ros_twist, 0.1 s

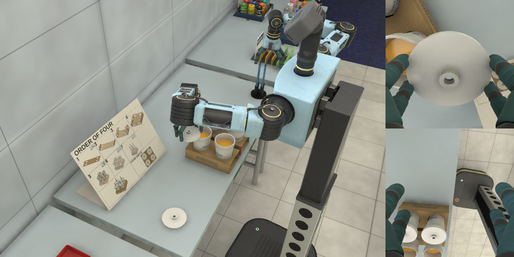R 317 -399 336, 0 0 -100, -98 -19 0, 104, tips 18 -60 131, 19 60 131, -19 60 131, -19 -60 131. L 465 96 184, 0 1 -100, 40 92 1, 87, tips 19 50 131, 19 -52 131, -19 -53 132, -19 51 131. Base. Camera -219 1170 1325, 39 -64 -66, -85 -53 0

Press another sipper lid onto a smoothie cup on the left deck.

right_twist: {linear: {x: 0.000, y: 0.000, z: 0.000}, angular: {x: 0.00, y: 0.00, z: 0.00}}
right_gripper: {position: 0.104}
right_thumb: {thumb_x: 0.000, thumb_y: 0.000, thumb_z: 0.000}
right_index: {index_x: 0.000, index_y: 0.000, index_z: 0.000}
right_middle: {middle_x: 0.000, middle_y: 0.000, middle_z: 0.000}
right_ring: {ring_x: 0.000, ring_y: 0.000, ring_z: 0.000}
left_twist: {linear: {x: -0.002, y: -0.075, z: 0.010}, angular: {x: 0.00, y: -0.01, z: -0.04}}
left_gripper: {position: 0.072}
left_thumb: {thumb_x: 0.000, thumb_y: 0.000, thumb_z: 0.000}
left_index: {index_x: 0.000, index_y: 0.000, index_z: 0.000}
left_middle: {middle_x: 0.000, middle_y: 0.000, middle_z: 0.000}
left_ring: {ring_x: 0.000, ring_y: 0.000, ring_z: 0.000}
cmd_vel: {linear: {x: 0.000, y: 0.000}, angular: {z: 0.00}}
